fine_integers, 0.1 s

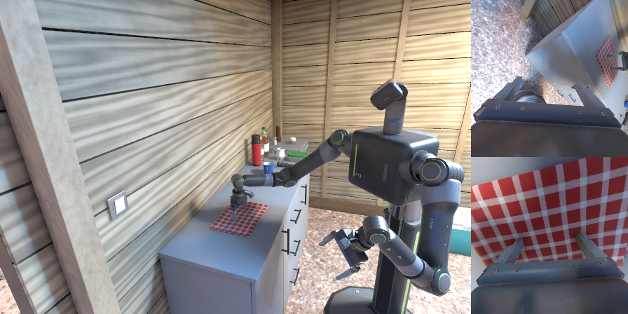R 585 -459 15, 0 0 -100, 79 61 0, 110. L 495 177 160, 33 -49 -80, -9 -86 50, 110. Camera 1047 769 830, -33 -88 -34, -93 37 -6
58538,-45883,1548,13859,28192,32,10977,49511,17726,16020,25726,41,4677,11000

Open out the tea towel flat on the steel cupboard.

58495,-45972,1247,13838,28221,27,11000,49553,17701,16009,25733,35,4674,11000
